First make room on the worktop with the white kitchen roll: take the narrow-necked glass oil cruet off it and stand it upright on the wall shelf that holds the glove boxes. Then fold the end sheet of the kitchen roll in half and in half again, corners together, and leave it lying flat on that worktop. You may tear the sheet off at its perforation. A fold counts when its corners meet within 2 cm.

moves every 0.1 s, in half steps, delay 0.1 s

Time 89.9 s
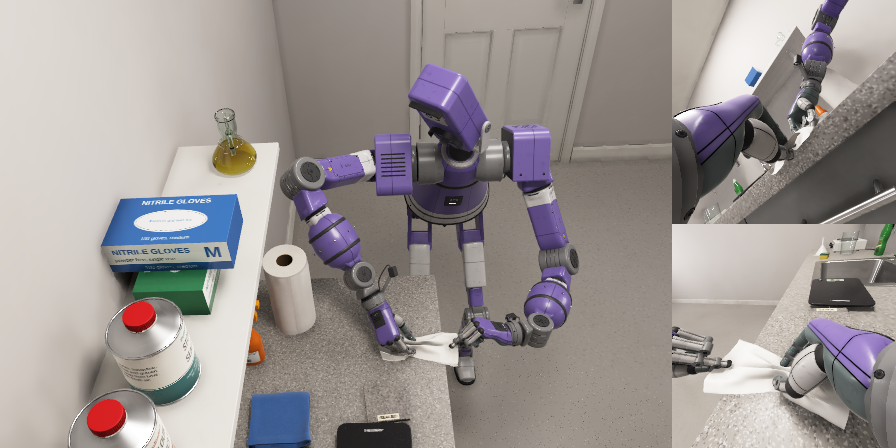C542 R521826492561579497494500400007t516532623i515564624m507544567r490541560e456746566 L549829492416544470547588497000t515461626i516448626m507455563r490457555e634835568

Rt499498501i500500501m500500502r500500502
Rt499494501i500504501m500500502r500499502
Rt499483502i499516502m500499503r500499503
Rt499472501i499526501m500499504r500499505
Rt499473500i500525500m500499504
Rt499478498i500521498m500501504
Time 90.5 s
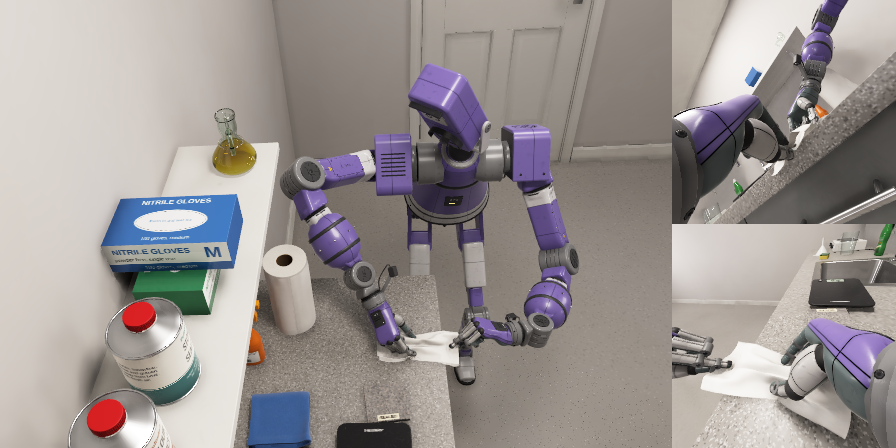C542 R521826493561579497494500400034t516513625i515581626m507543571r490540565e456746567 L549829492416544470547588497000t515461626i516448626m507455563r490457555e634835568

Rt499485498i500514498
Ri499509498
hold
Rt499504501i500495501
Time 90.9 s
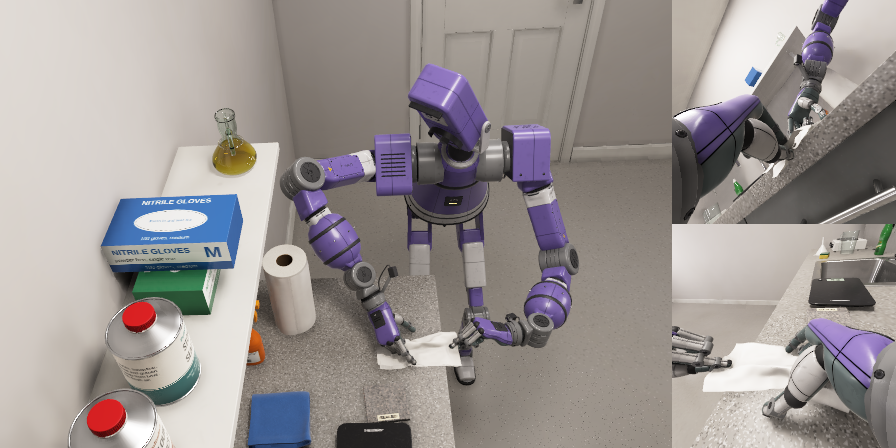C542 R521827493561579497494500400061t516495623i515598624m507544575r490540566e456746566 L549829492416544470547588497000t515461626i516448626m507455563r490457555e634835568

Rt500515502i501484503m500500498r500500498
Rt500524502i501476502m500500497r500500497
Rt500525500i501477500m500500497
Rt499516499m500500497r500500497
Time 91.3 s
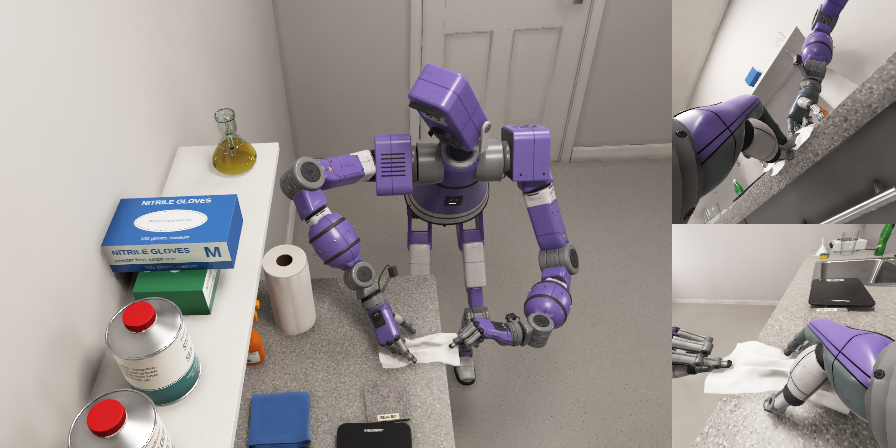C542 R521826492561579497494500400038t517510626i516581626m507544572r490540564e456746566 L549829492416544470547588497000t515461626i516448626m507455563r490457555e634835568

Rt499514497i500488497m500500497r500500497
Rt498506499i499495499m500500497
Rt498498500i499503500m500500497r500500497
Rt498496501i499504501m500500499r500501499
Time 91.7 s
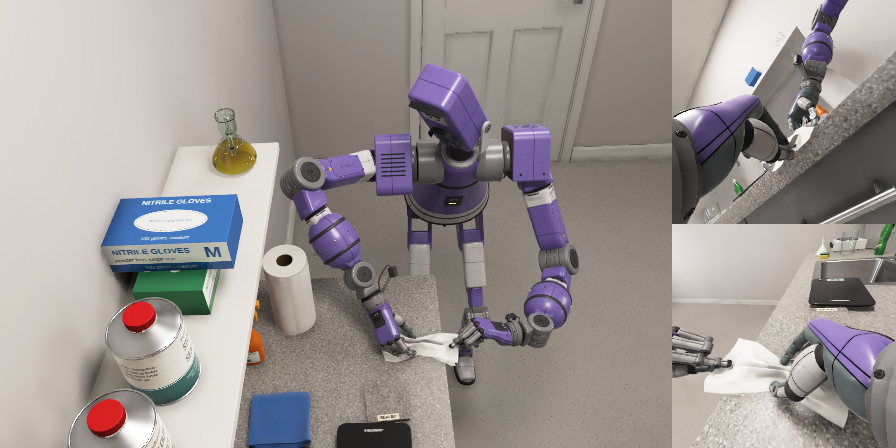C542 R521827493561579497494500400016t517525624i516567624m507544569r490540561e456746566 L549829492416544470547588497000t515461626i516448626m507455563r490457555e634835568

Rt498497501i499503501m500500502r500501502
Rm500500503r500500504
Rt499500500m500500504
Ri499500500r500500502
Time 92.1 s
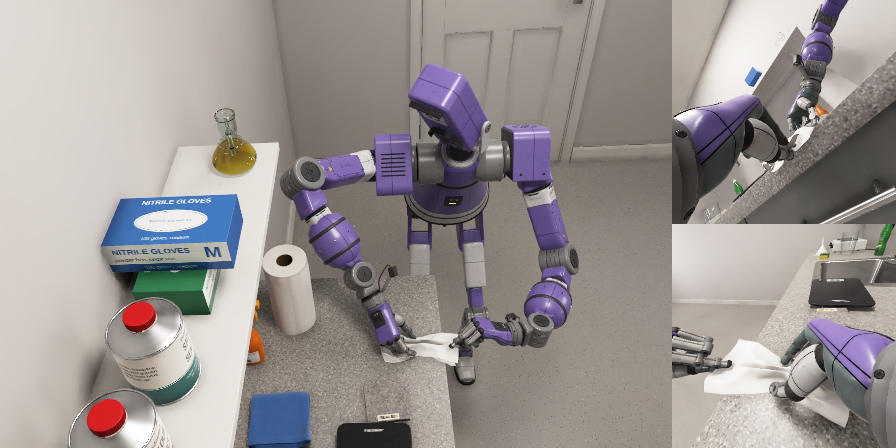C542 R521826492561579497494500400019t516523624i515570625m507544570r490541562e456746566 L549829492416544470547588497000t515461626i516448626m507455563r490457555e634835568

Rt499499500i500501500
R500502500t498490501i499511501m500500501r500500502
R500498500t499479501i500522501m499500502
R498494501t499476500i500525500r500500502
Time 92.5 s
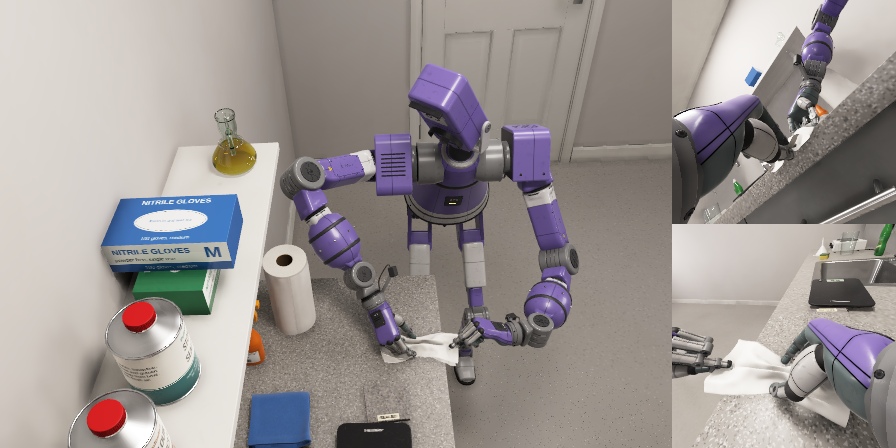C542 R521826492561579497494500400032t516515625i515580626m506544573r490540565e456746567 L549829492416544470547588497000t515461626i516448626m507455563r490457555e634835568

R498490501t499480498i500520498r500500501
R498486501t500491499i500508499m500500501
R496482499t500497500i500501500
R494482500t500501500
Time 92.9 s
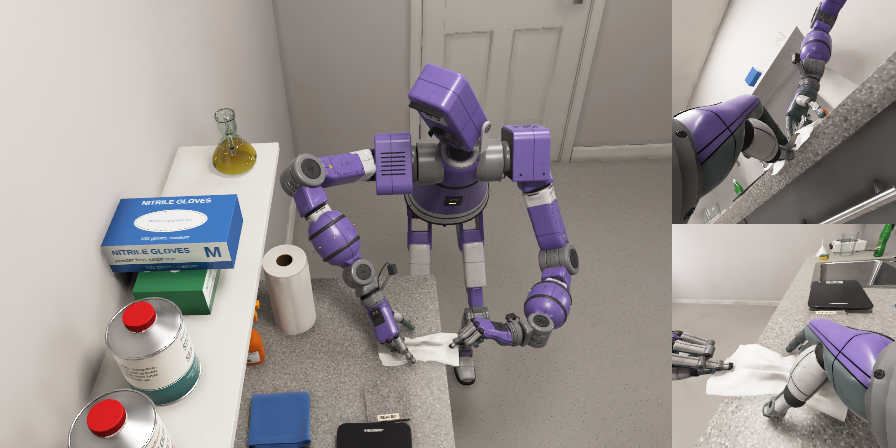C542 R521823493561579497494500400060t515496624i515598625m506544574r490541566e457743568 L549829492416544470547588497000t515461626i516448626m507455563r490457555e634835568

R494482500t500501500
R494482500
R494482500
R494484500
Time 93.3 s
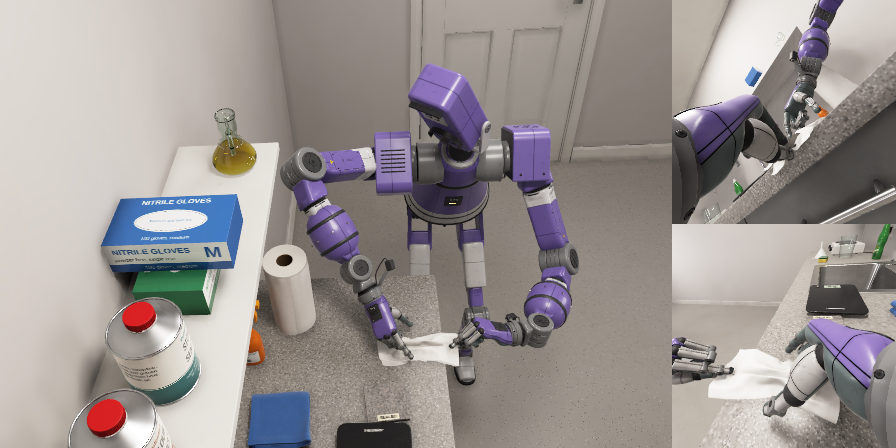C542 R519820493561579497494500400058t515497624i515596625m506544575r490541566e457740569 L549829492416544470547588497000t515461626i516448626m507455563r490457555e634835568

R494486500
R496490501
R498494501
hold
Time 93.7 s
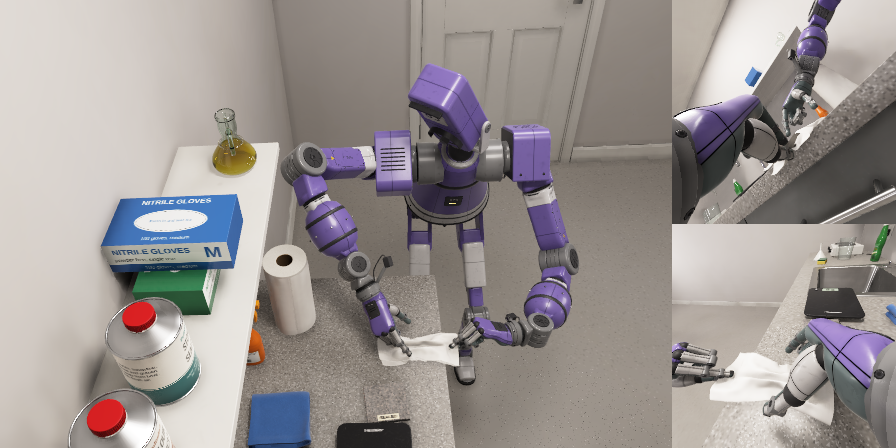C542 R518817493561579497494500400058t515497624i515596625m506544575r490541566e458738570 L549829492416544470547588497000t515461626i516448626m507455563r490457555e634835568

hold
R500500500498500501500 Lt501487495i502511496m500500501r500500501
R499500503496502501500 Lt501496498i501502499m500501504r500501504
R498500505495504504500 Lt500507499i499489500m500502508r500501505
R498498507493506505500 Lt500511499i498484500m500500506r500503507
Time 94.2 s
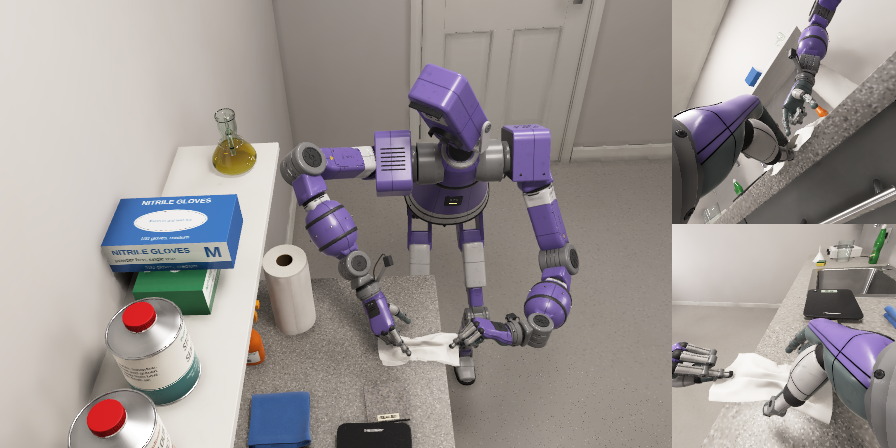C542 R518817493560580494493498400058t515497624i515596625m506544575r490541566e457738571 L549829492416544470547588497000t515463625i517447626m507456567r490458559e634835568

R498498507493506505500 Lt500513499i498482499m500500506r500502507
R499498509491506505500 Lt500508499i499491499m500500502r500501505
R499500509491506505500 Lt500503500i500497500m500500502r500500503
R499500509491506505500 Lm500500502
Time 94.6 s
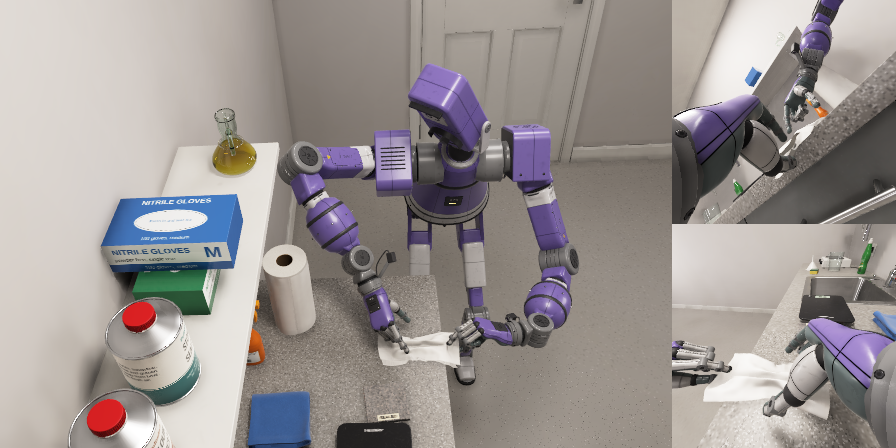C542 R517817495557581487489492401058t515497624i515596625m506544575r490541566e454740574 L549829492416544470547588497015t515474624i515432625m507456572r490460566e634835568

R498500507491506505500e492508507 L502500499i500501500
R497498510491506505500 L504500501
R497498510491506505500 L515498499
R499498509493506505500 L525496499
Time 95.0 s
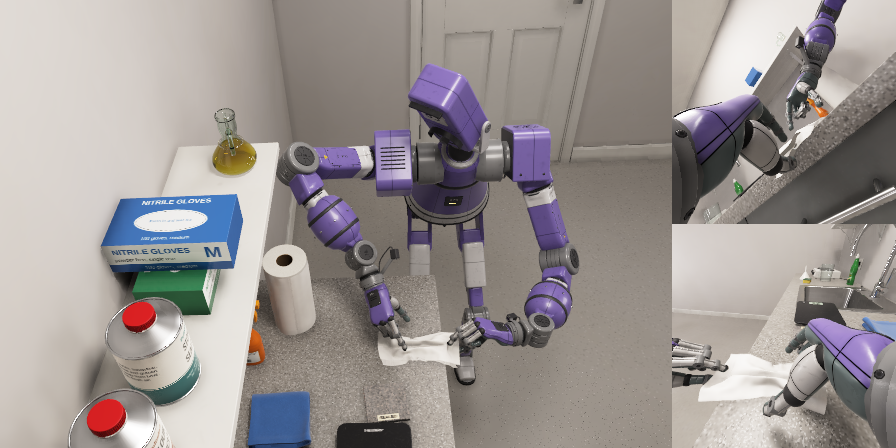C542 R517817496553582479485485402058t515497624i515596625m506544575r490541566e452741576 L550828492416544470547588497015t515474625i515433625m507456574r490460566e634835568

R498500507492506503500 L533490497501500497500
R499500504492504503500 L534482494501502491500
R499500504 L520462491500504481500
R501500502499502503500 L502448489501504472500
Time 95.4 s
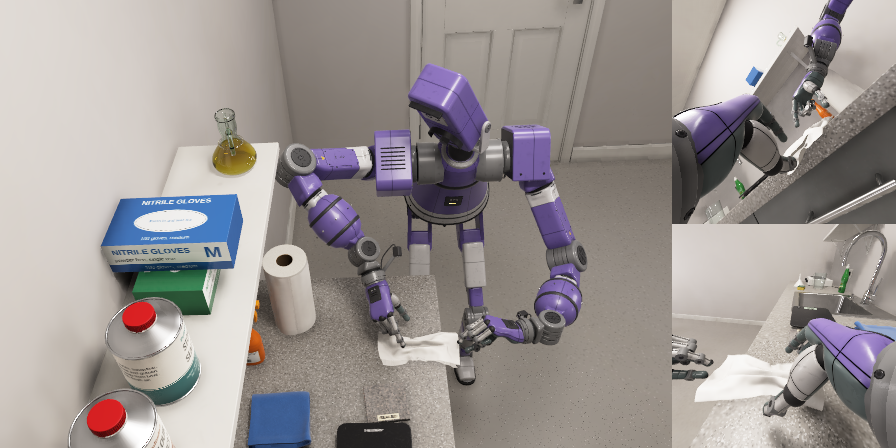C542 R516817497550582473482480404058t515497624i515596625m506544575r490541566e450743577 L556824491419550471553584497015t515474625i515433625m507456574r490460566e641830565

R500500500 L485446486501504468500
R500500500500500500500 L469452486502504465500e510430439
L450462484502504463500e487432435
L436474482500502466500e473436435
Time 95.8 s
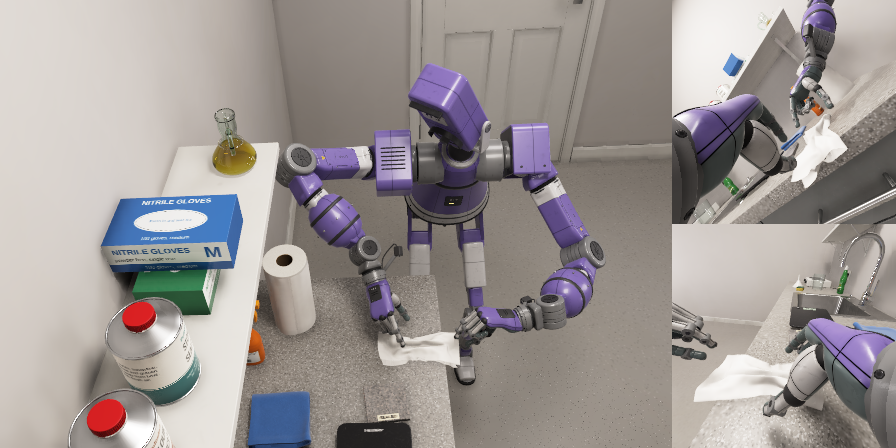C542 R516817497550582473481480404058t515497624i515596625m506544575r490541566e451743577 L551815488433569474573569496015t515474625i515433625m507456574r490460566e644816553

L447486487500502477500
R500500500 L465490491501502485500
L484496497
hold
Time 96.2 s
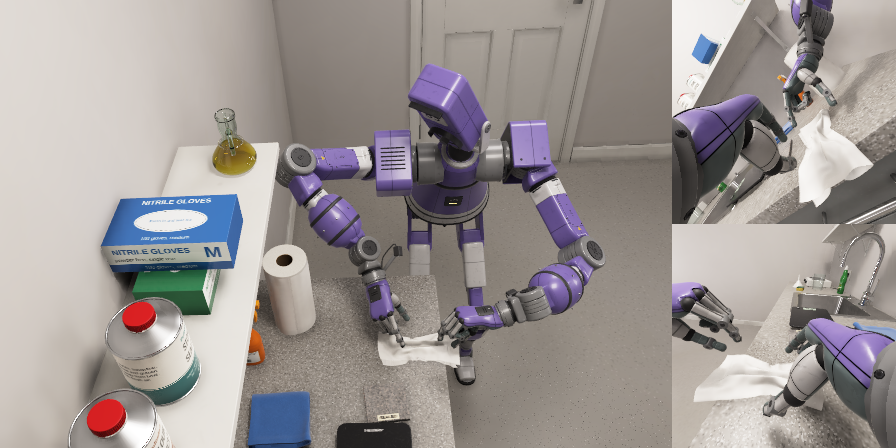C542 R516817497550582473482480404058t515497624i515596625m506544575r490541566e451743577 L543813486442578475581559495015t515474625i515433625m507456574r490460566e639809545

hold
L500500500
hold
Rt517507501i501508498m500500505r500499501
Rt545535495i504523491m499511532r500499516
Rt557562478i508535483m497554550r496525548
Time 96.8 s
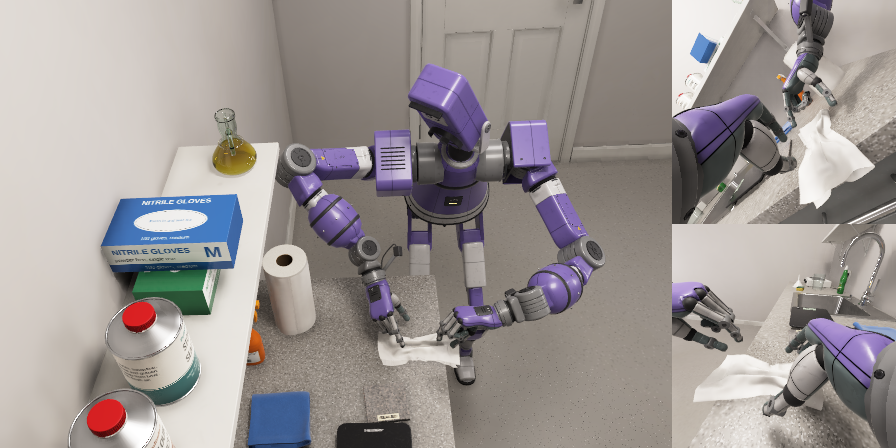C542 R516817497550582473482480404057t525501625i516601624m506543578r490540567e451743577 L543813486442578475581559495015t515474625i515433625m507456574r490460566e639809545

Rt538581460i510537475m498598528r493577547
Rt499576454i508525480m500597494r492598518
Rt482548469r496576487
Rt484520488i501503497m501511492
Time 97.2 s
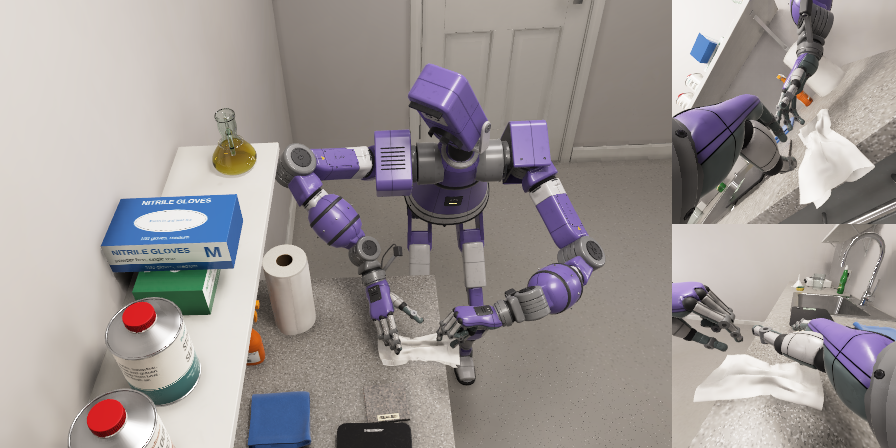C542 R516817497550582473482480404037t571590582i526641599m504643612r483623615e451743577 L543813486442578475581559495015t515474625i515433625m507456574r490460566e639809545

Rt494502501i496489511m500493505r500510491
Rt496488509i491460527m499453521r501481512
Rt488474512i491429528m500412500r504434515
Rt477461507i495420514m502411468r507405484
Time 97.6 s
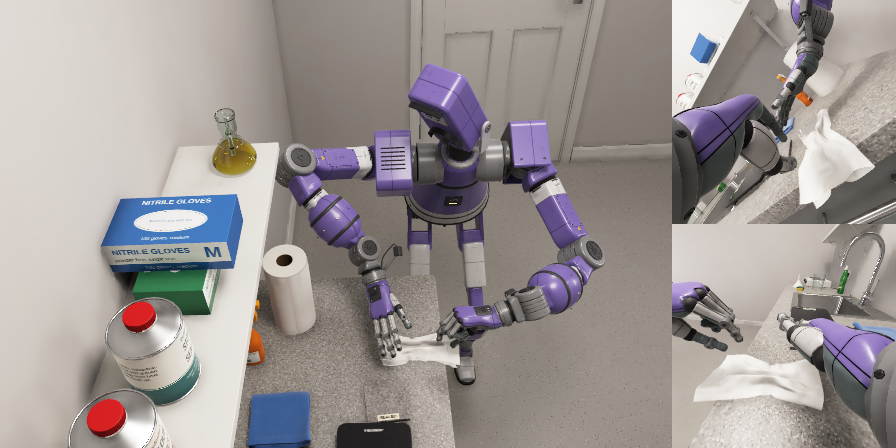C542 R516817497550582473482480404010t557595583i520619618m504620623r483629611e451743577 L543813486442578475581559495015t515474625i515433625m507456574r490460566e639809545

Rt468457496i499446502m502443452r506426450
Rt476469493i501476497m502482467
Rt487482496i500495499
Rt495496497m500499494r500500494
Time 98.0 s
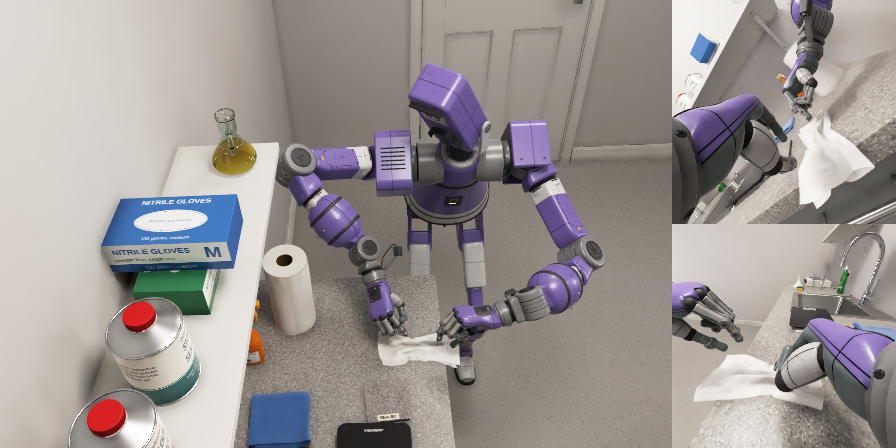C542 R516817497550582473482480404000t525549583i517553626m506544579r490541569e451743577 L543813486442578475581559495015t515474625i515433625m507456574r490460566e639809545

Rt497497498i500495499m500500496 Lt500499500i500499500
Lt515494500i500491501m499500505r500500501
Lt539476492i500465497m498489532r500501515
Lt549457477i506439484m496446551r497475547
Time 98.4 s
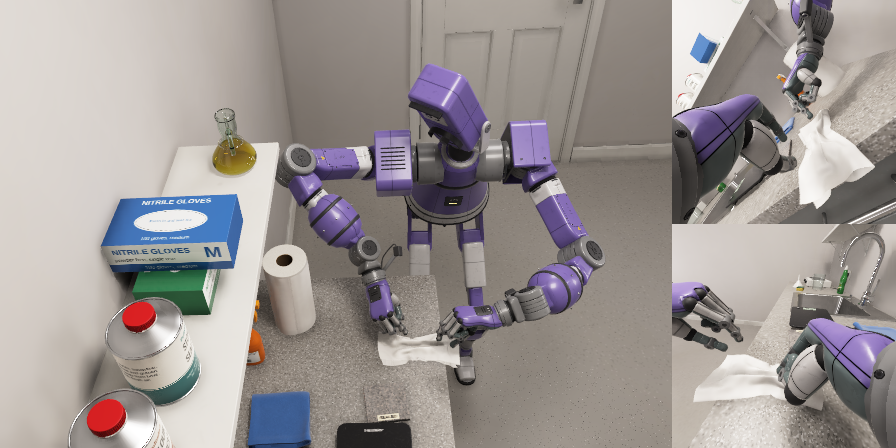C542 R516817497550582473482480404000t521545580i517549625m506544574r490541567e451743577 L543813486442578475581559495014t523471625i515427626m506457577r490460567e639809545

Lt536444462i510439474m497402529r493423547
Lt503442455i508465480m500403495r493402518
Lt491463470i506486489r496424488
Lt493484486i503494495m502489492r499467482
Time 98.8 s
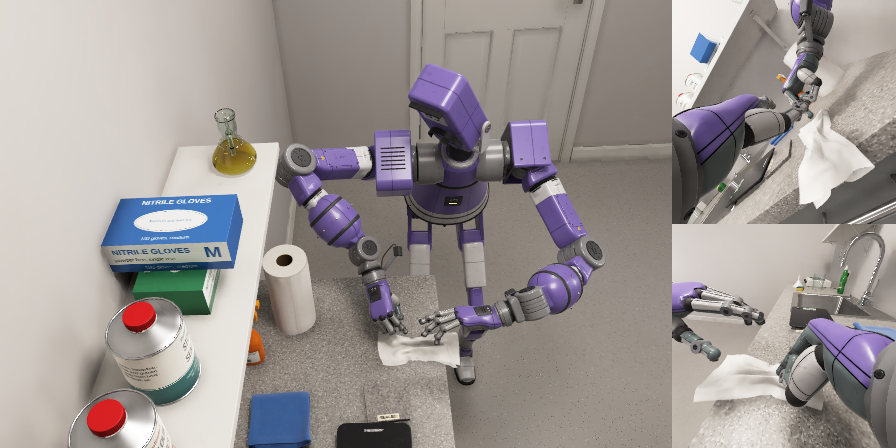C542 R516817497550582473482480404000t521544580i517548625m506544574r490541567e451743577 L543813486442578475581559495032t566407582i524363603m503357612r483377615e639809545

Lt499500500i499506506m500508506r500490491
Lt498515510i492537524m499543520r500517510
Lt487529514i490570527m500586501r504570514
Lt475540508i494577515m502591465r507596481
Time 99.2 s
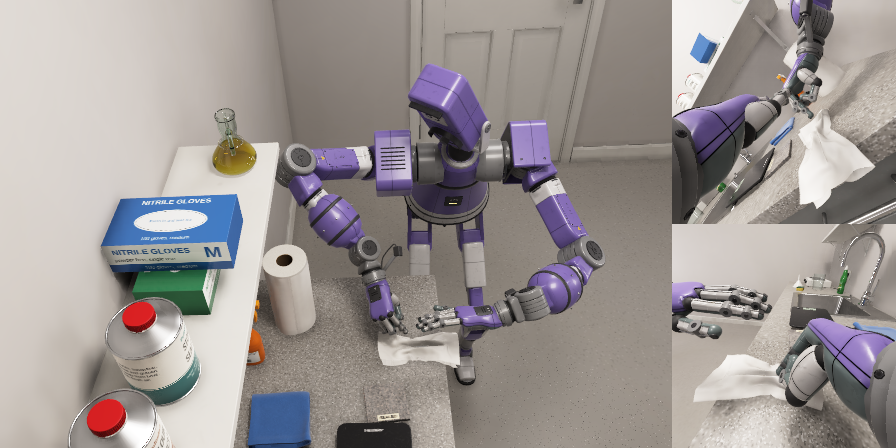C542 R516817497550582473482480404000t521544580i517548625m506544574r490541567e451743577 L543813486442578475581559495012t558407583i520381618m504378622r483371610e639809545

Lt467541496i499556501m502559453r506575454
Lt476529492i502527496m502519468r504531452
Lt485517493i501509498
Lt494506498i501504499m500501498r500500492
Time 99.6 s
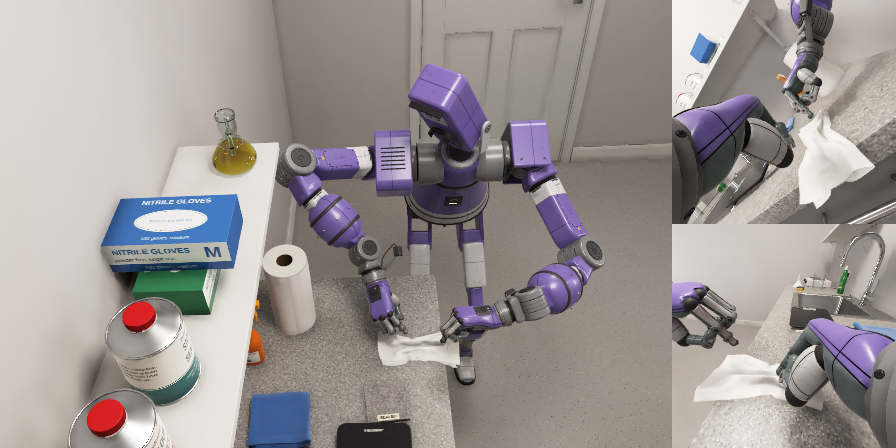C542 R516817497550582473482480404000t521544580i517548625m506544574r490541567e451743577 L543813486442578475581559495000t526452583i517449626m506456580r490460570e639809545

L497500499t497503498i500503499m500500495
R503502501501500502500 L489504500501500497500
R506506500502498506500 L476510498501502497500t499501499
R513510500503498509500 L456518497503504497500
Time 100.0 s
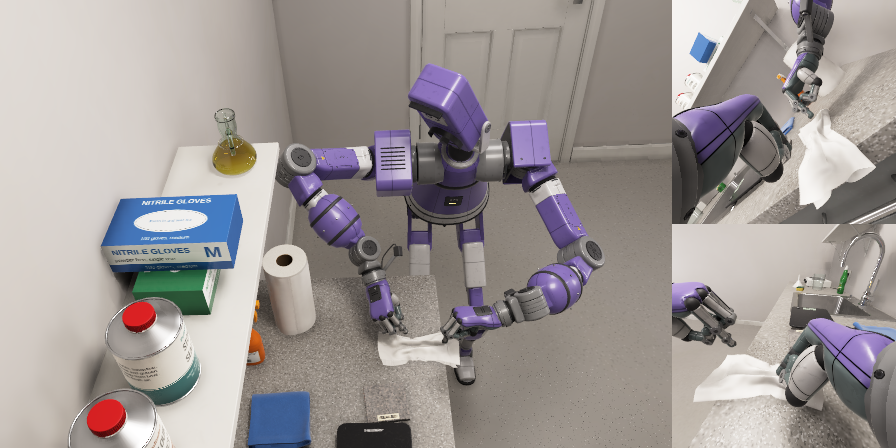C542 R517817497549583473482480404000t521544580i517548625m506544574r490541567e452742576 L541814486443578476581558495000t521456580i517452624m506457575r490460566e637809544

R516514498504498511500 L443524495505504496500
R516516498502498512500 L437528495505504496500
R515518499502498512500 L443528495505502496500
R511518500503500508500 L459526498504502499500
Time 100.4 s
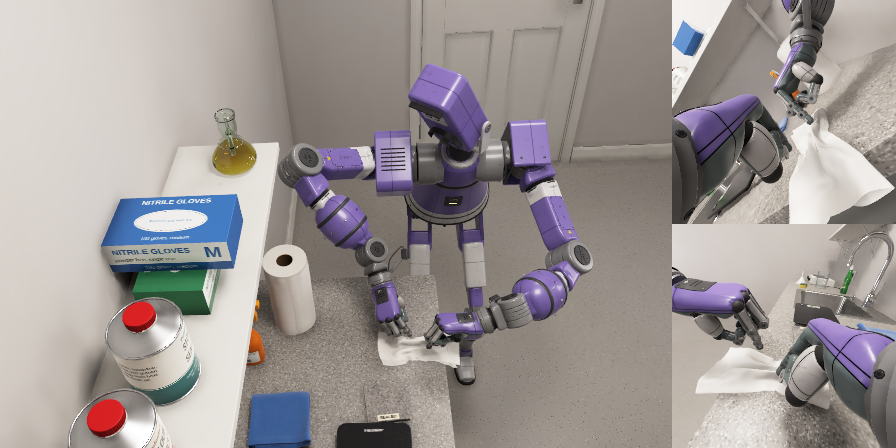C542 R520820497542587476485480403000t521544580i517548625m506544574r490541567e457739570 L529820485444580481583556495000t521456580i517452624m506457575r490460566e625808541

R506518500501500504500e502514487 L477522500502500499500
R503520501e493524492 L487524500
R498520501 L492520501
R497518499 L494520500
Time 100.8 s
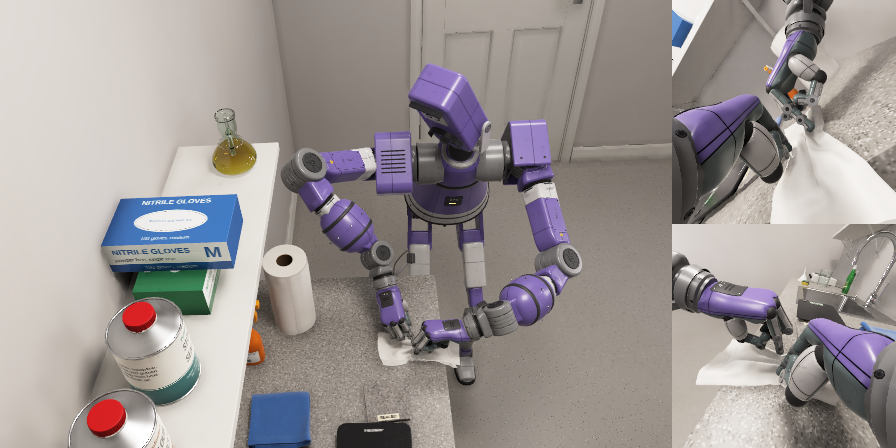C542 R521824497540589477486481403000t521544580i517548625m506544574r490541567e457742568 L524824485444581482583556495000t521456580i517452624m506457575r490460566e622810541

R500514500 L496514499
R501508502 L497508499
R499504504 L499504496
R501502508 L501502496
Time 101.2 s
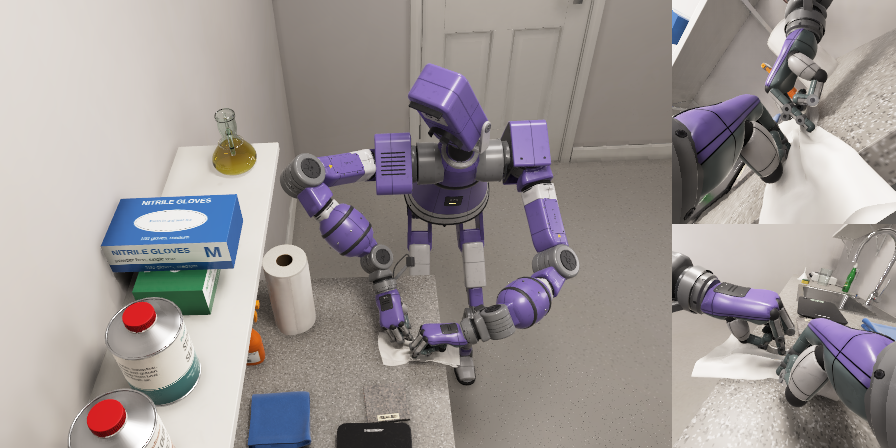C542 R521827497540589477486481403000t521544580i517548625m506544574r490541567e456744567 L524827485444581482583556495000t521456580i517452624m506457575r490460566e621811541

R500502511 L500502494
R500502513i500498500 L499502492
R500502513 L499502492
R500502513 L499502492
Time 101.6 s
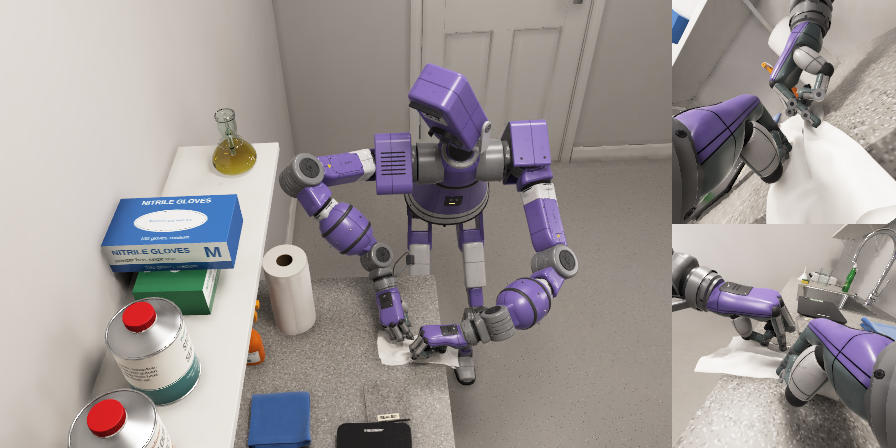C542 R521827500540589477486481403000t521544580i517548625m506544574r490541567e455745569 L523827483444581482583556495000t521456580i517452625m506457575r490460566e620810541

R500502513 L501502491
R500500513i500501500 L499500492
R500500511 L499500492
R500500511i500502501 L499502492
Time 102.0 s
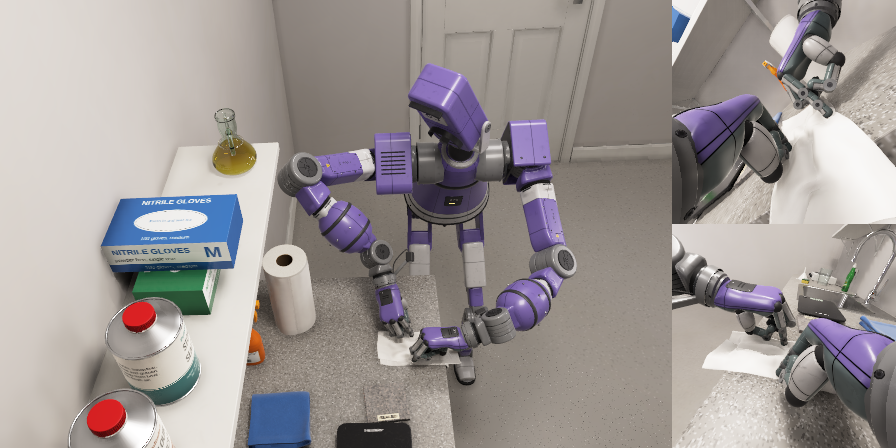C542 R521827503540589477486481403000t521544580i518546624m506544574r490541567e454745570 L523827482444581482583556495000t521456580i517452625m506457575r490460566e618810541

R501500510 L499502492
R501500508
R500502506i499502501 L501502496
Li500501499
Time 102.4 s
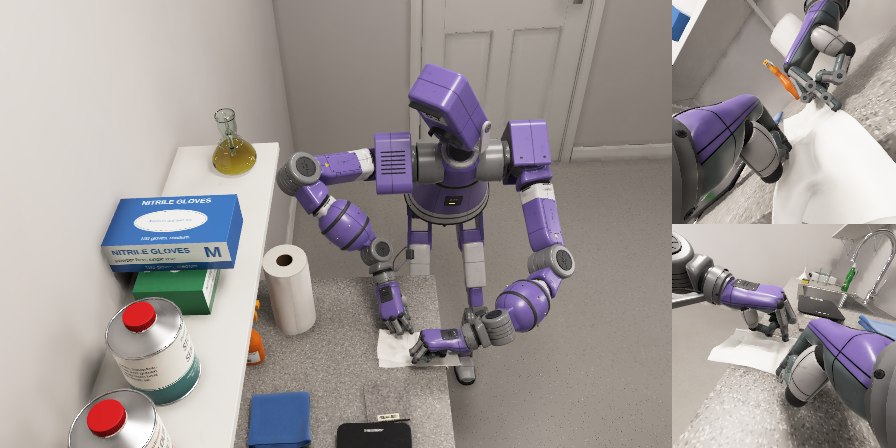C542 R521827504540589477486481403000t521544580i518548624m506544574r490541567e453745571 L523827481444581482583556495000t521456580i517452625m506457575r490460566e618809540

Li500502499
Li501504498
Ri500499500
R500502500 L500500500i501505498
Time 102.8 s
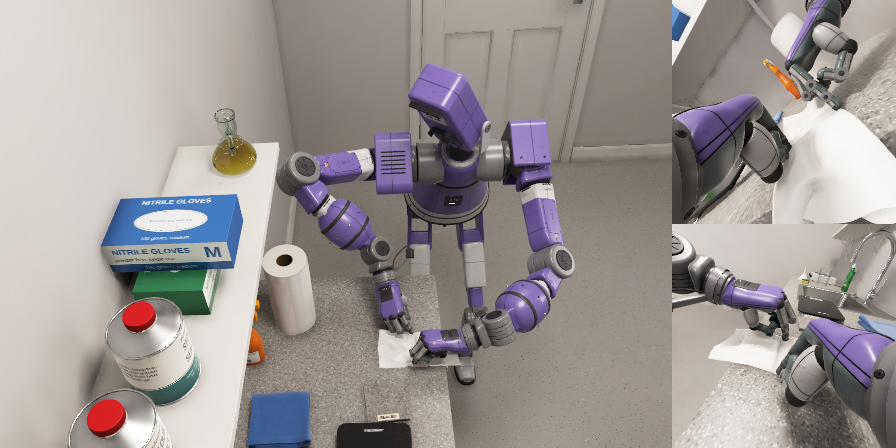C542 R521827505540589477486481403000t521544580i517549625m506544574r490541567e453745571 L523827480444581482583556495000t521456580i517453624m506457575r490460566e618809540

R499498498 L500496500i501505498
R499492498i500499500 L502492499i501506498
R497482499 L504482499i501505498
R497474499502500499500 L509470501i499498501
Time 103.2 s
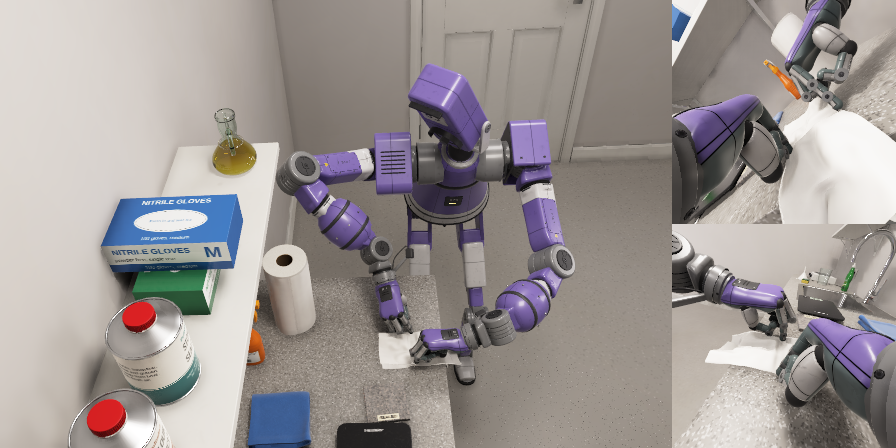C542 R521826505540589477486481403000t521544580i517548624m506544574r490541567e453744572 L524826480445581482583556495000t521456580i519458622m506457575r490460566e618808540

R495468491505498496500 L524460506499500504500i499494503
R491466482506496492500 L542454510498498507500i499493503
R489464474509494488500 L564454513496498512500
R487464469510494488500 L579458518495496515500
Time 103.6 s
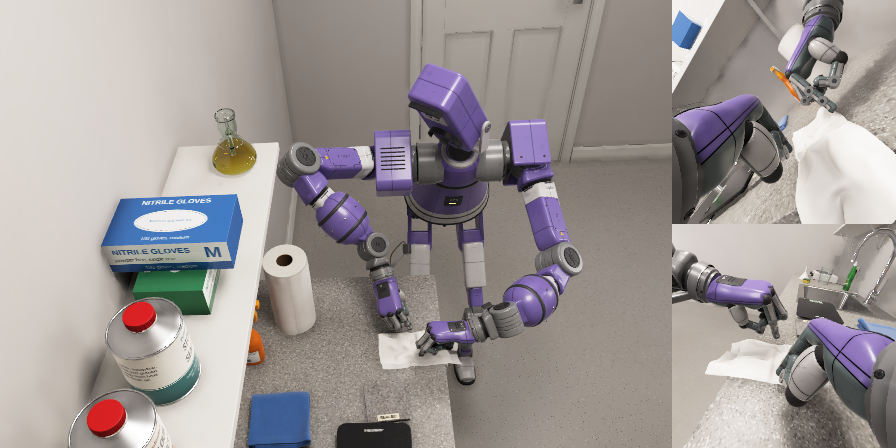C542 R519819502544588481487485402000t521544580i517548624m506544574r490541567e454738576 L530817482442579480581558496000t521456580i518453624m506457575r490460566e628808541

R489466468510494488500 L591470523496496518500
R490472472510494488500 L596482525497496520500
R493480481507496491500 L592492524496496518500
R497490491 L582496522497496516500
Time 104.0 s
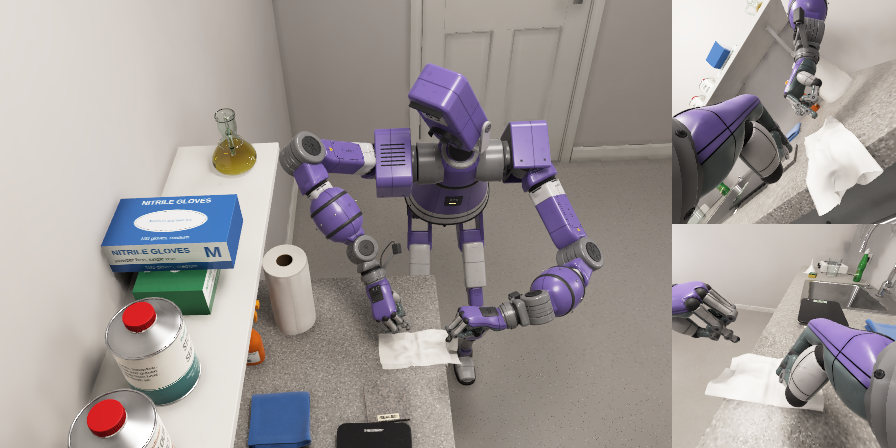C542 R517813497553584489491493401000t521544580i517548624m506544574r490541567e458731576 L549811486433570475573568496000t521456580i518454624m506457575r490460566e644814551

R497496497 L561498516498498513500
L539500509499500509500
L516500503499500504500
L504502501
